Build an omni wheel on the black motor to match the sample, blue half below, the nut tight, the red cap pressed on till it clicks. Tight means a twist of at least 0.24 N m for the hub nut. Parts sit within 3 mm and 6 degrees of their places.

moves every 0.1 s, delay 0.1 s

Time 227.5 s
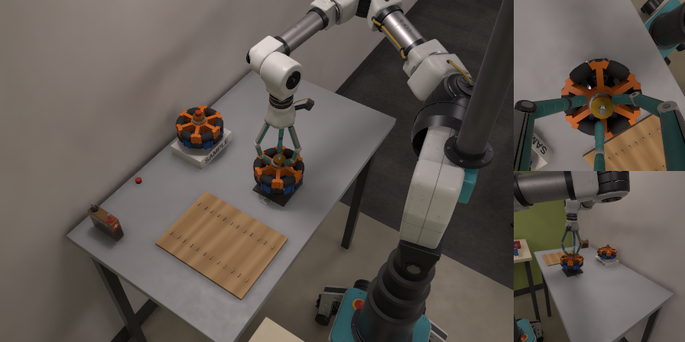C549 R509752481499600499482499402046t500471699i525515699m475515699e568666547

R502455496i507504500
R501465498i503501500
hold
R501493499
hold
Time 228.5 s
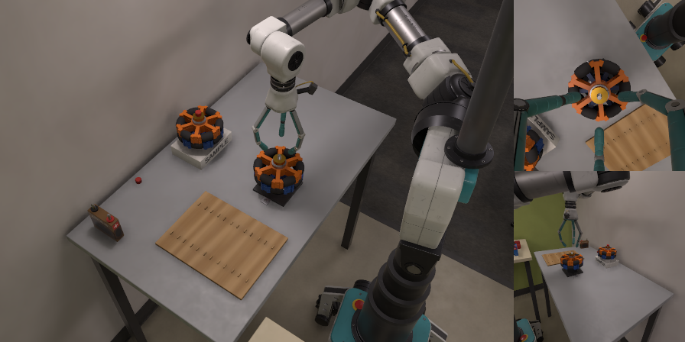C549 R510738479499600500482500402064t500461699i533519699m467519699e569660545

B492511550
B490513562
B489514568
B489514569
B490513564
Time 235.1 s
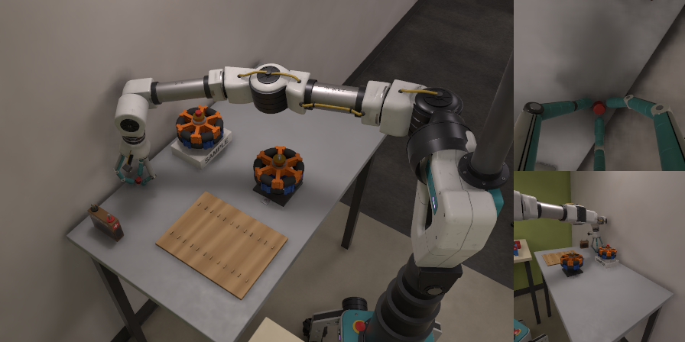C549 R405781485485598510419483556024t500482699i516509700m483510699e505695485

Rt500505500i496498500m504498500
Rt500505500i496498500m504497500
Rt500501499i498499499m502498499
Rt500504498i492495497m507495497
Rt500509497i487492495m512493495
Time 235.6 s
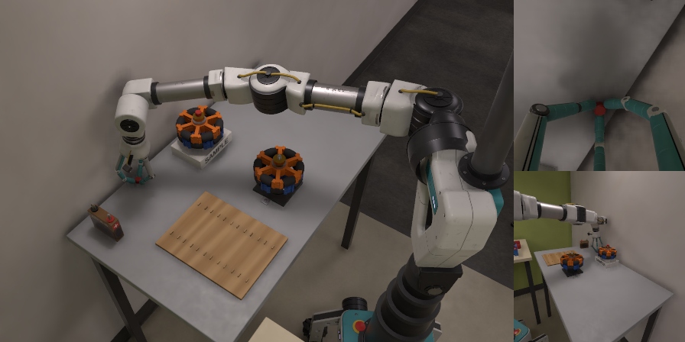C549 R405782485485598510419482556016t500487700i513508700m486508700e505695485

Rt500509497i488493495
hold
hold
R503497499m512494496
hold
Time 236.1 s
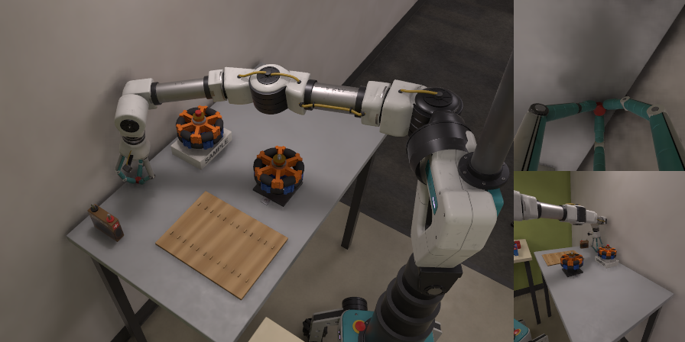C549 R405782485485598510419482556014t500488699i511506699m487508699e505695485

hold
hold
hold
R508486498500501500500
R516474497500505500500
R533465497500514500500
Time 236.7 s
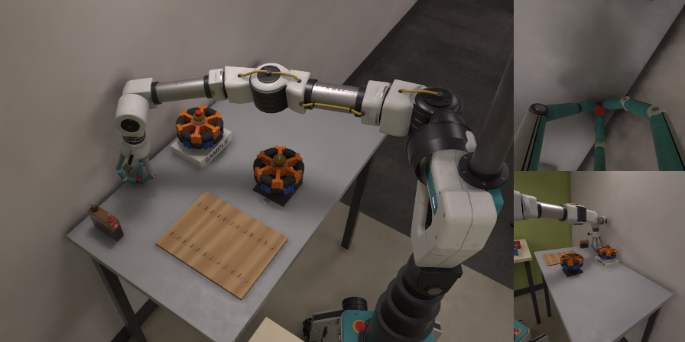C549 R406781485486598510419482556014t500488699i512506699m487508699e505695486

R551465496500525500500
R566467495500534500500e532470553
R575469494500539499500e535470549
R581471494499541499500i488495496m512493496
R582473494499542499500
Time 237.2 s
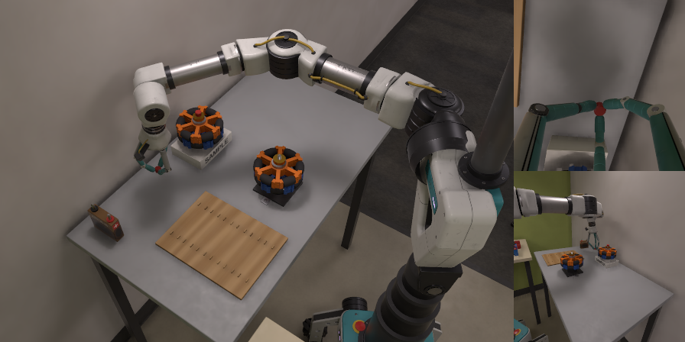C549 R426767484488598515443481580014t500488699i512506699m487508699e516682507

R582474494499542499500
R582473494500542499500
R582473494500542499500
R582473495500542499500
R582473495500543499500e538491527
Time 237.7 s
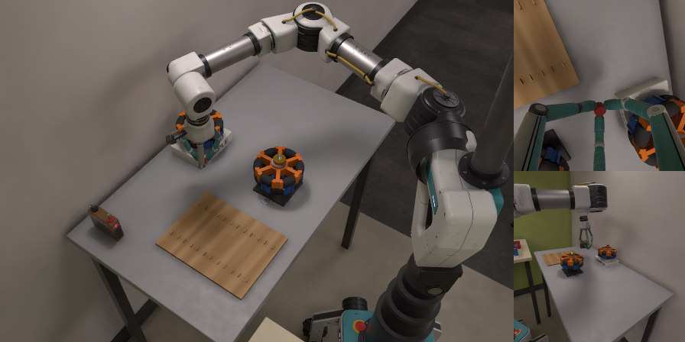C549 R460757482497598518498482598014t500489699i511507699m487508699e532675523

R582473495499543498500e539493526
R581474495500542498500e541495524
R580476495500541498500e542501524
R570484495500535499500e539502520
R557492496500527499500
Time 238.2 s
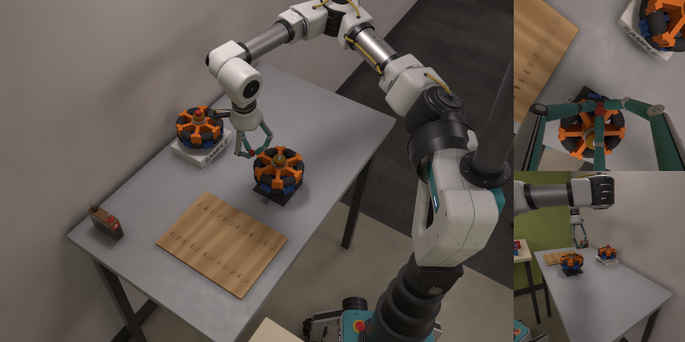C549 R494746481507598516553482583014t500489699i511507699m487508699e549672534

R538499496500517499500
Rt500507498i488494495m513494495
hold
R502499498500501498500
hold
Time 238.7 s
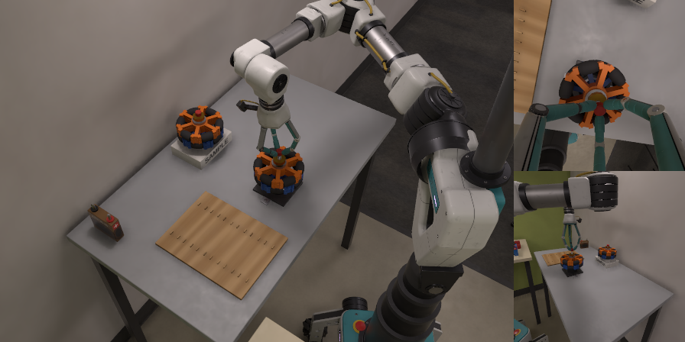C549 R510745480511598514572482567014t500489699i511507699m487508699e558673538

hold
R501499499
R501501499502500500500
R502502499
R502503499503499500500
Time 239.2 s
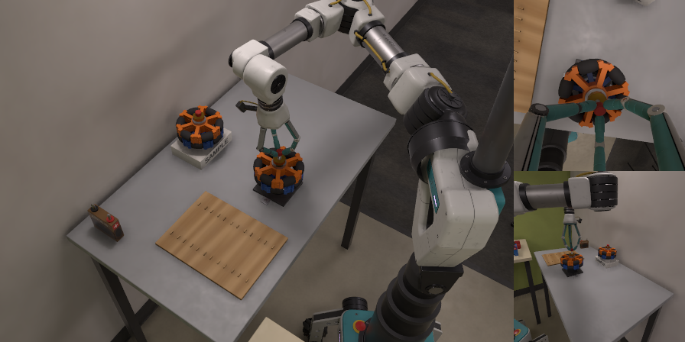C549 R510745480513598514572481566014t500488699i511507699m487508699e557673538

R502503499
R501503499
R501503499500500501500
R500504499
R501504499
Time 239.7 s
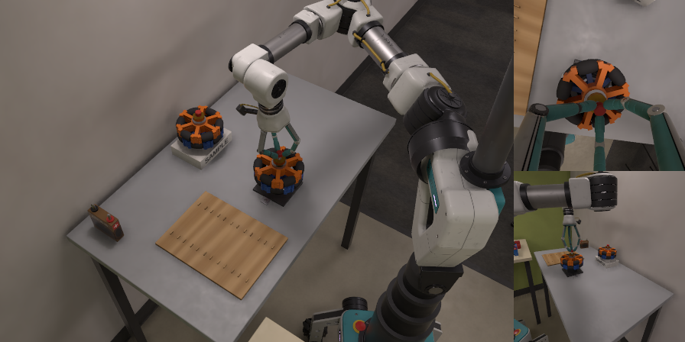C549 R510747480512598516572480566014t500488699i511507699m487508699e556673537

hold
hold
hold
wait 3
R500499498
hold
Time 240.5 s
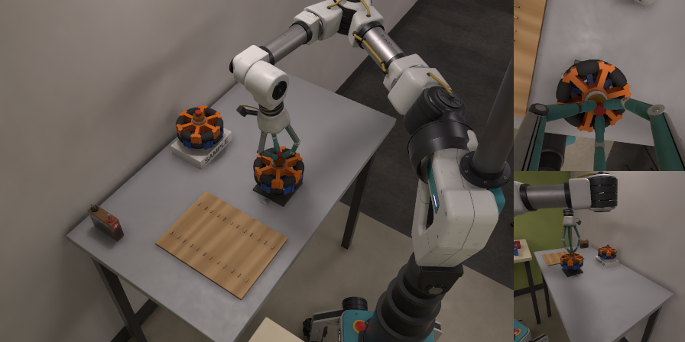C549 R510748480512598516572480566014t500488699i511507699m487508699e556674538

hold
hold
R500501499
R500502499t500511496i482490493m519490492
R500504499t500514495i478488491m523488490
R501504499i478488490
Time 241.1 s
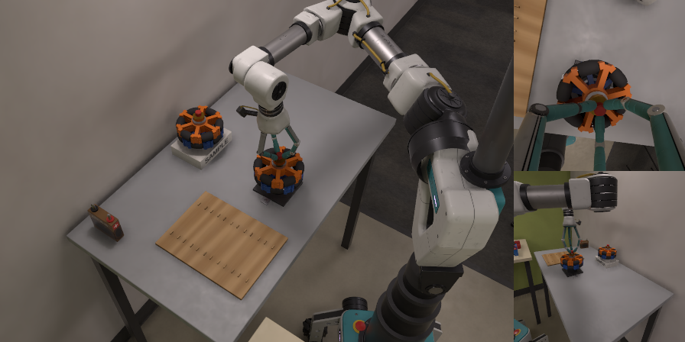C549 R510749480512598516572480566014t500489699i511507699m487508699e556674537

R501505499m524487489
R501506499
Ri477489490m523486490
hold
R501500500
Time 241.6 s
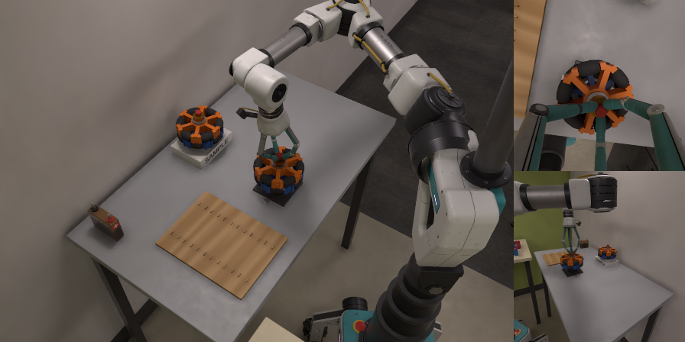C549 R510750480512598516572480566012t500491698i511506699m488509699e556674537

R501497500
Ri477490490m521485490
hold
R501498499
hold
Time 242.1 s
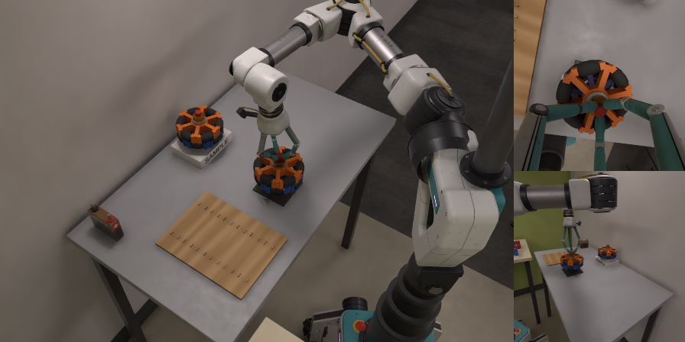C549 R510750480512598516572480566012t500490698i511506699m487508699e556674537

Ri476491490m523487490
hold
Rt500506498i488495496m512494496
Rt500499500i500499500m501500500
Ri501500500m499500500
Rt500499500i501500500m499501500
Rt500498500i501500500m499501500
Rt500497500i502501500m498501500
Rt500490501i508504500m493504500
Rt500490501
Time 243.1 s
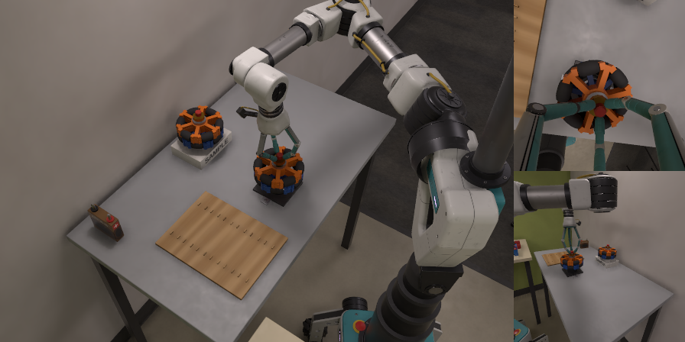C549 R510749480512598516572480566020t500485698i514508699m484510699e556674537

Rm496502500
hold
R501493499t500499500
R501483499i500501500
R503468501
